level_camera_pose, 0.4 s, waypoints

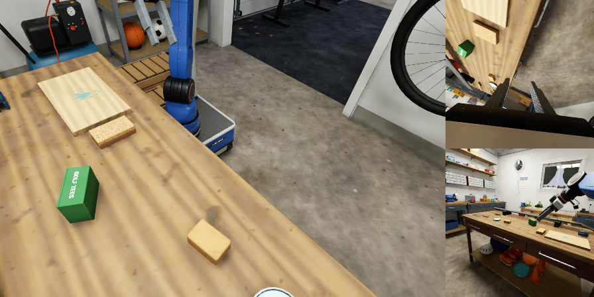R -154 324 721, 37 73 -57, 61 26 74, 56. Camera 691, 3 73 68, 100 -4 0
R461581430537573443561526574056

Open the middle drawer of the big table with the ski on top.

R473590421529587459523535591056
